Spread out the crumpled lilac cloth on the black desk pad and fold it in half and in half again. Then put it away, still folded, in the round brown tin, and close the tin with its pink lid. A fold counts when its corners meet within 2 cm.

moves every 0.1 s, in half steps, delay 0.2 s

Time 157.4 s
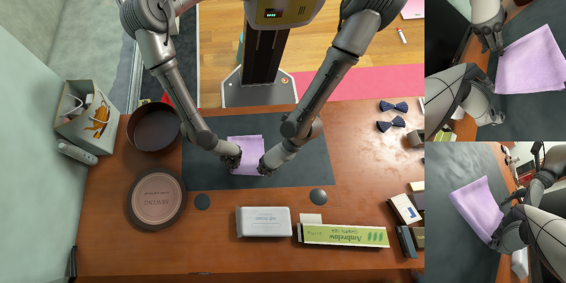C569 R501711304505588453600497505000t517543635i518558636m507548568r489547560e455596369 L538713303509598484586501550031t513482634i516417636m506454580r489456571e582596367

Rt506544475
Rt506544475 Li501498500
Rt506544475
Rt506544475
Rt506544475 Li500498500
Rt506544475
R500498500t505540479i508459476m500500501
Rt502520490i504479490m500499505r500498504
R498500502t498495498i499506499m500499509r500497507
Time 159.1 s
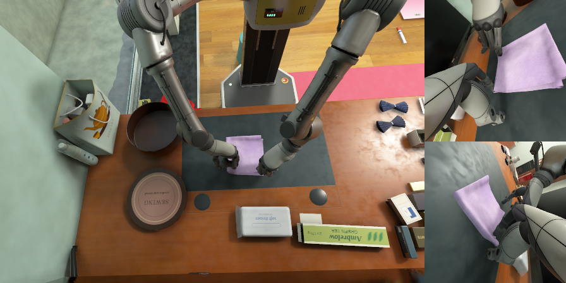C569 R498711304505588453600497505018t515527634i516575635m507548578r489543571e453596370 L538713303509598484587501550031t513482634i516416635m506454580r489456571e582596367

R482492500 L504502502
R482484500 L506496500i500499500
R486474502502502500500 L506484496
R492466506502506498500t500498500i500502500 L508474498
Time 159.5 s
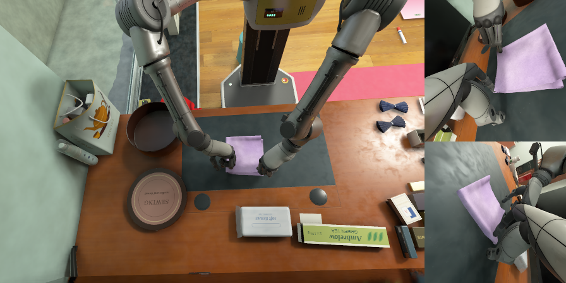C569 R494710304505588453600497505016t515528634i516574635m507547580r489543571e451595372 L538713303509598484587501550031t513482634i516416636m506454580r489456571e582595367

R498462508504510496500 L510472502i500501500
R500462512506518494500 L514474508
R502466516508526492500 L516478516
R504470518510530490500 L516480520
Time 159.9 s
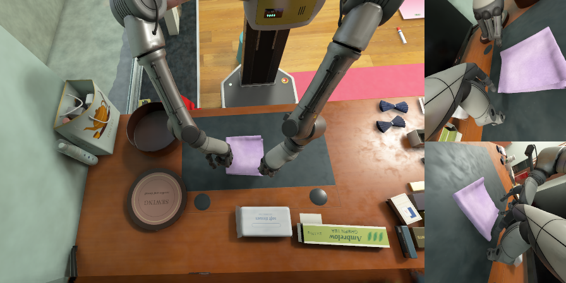C569 R492704305505589454600495501018t515526634i517575635m507547580r489543571e451591374 L539709302509598484587500550032t513482634i516416636m506454580r489456571e582592369

R504470518510530490500 L516482522
R504470518510530490500 L516484524
R502472518510532488500 L516484522
R504472518510530488500 L516482522
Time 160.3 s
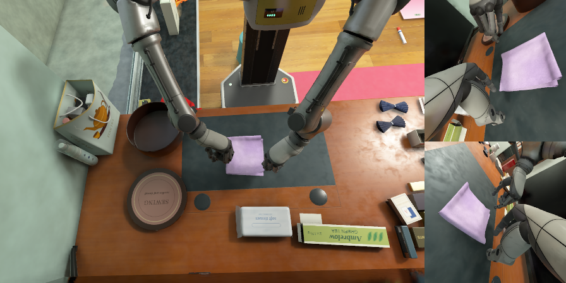C569 R492696309502592460596488476019t514526634i517576635m507547580r489543571e447583381 L543704306509598484587500550031t513482634i516416636m506454580r489456571e587585370

R502472518510528490500 L516484522
R502478514508524492500 L514488518
R504484510506516494500 L510492512
R502492506504508496500 L504496508
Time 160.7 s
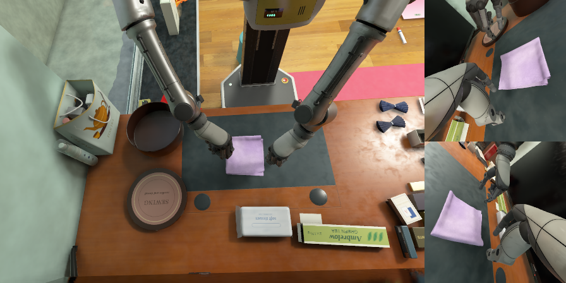C569 R492691312501594467587483454019t514526634i517576635m507547580r489543571e445579386 L546700310509598484587500550031t513482634i516416636m506454580r489456571e592581371

R502496504 L504498506
hold
hold
L502500502
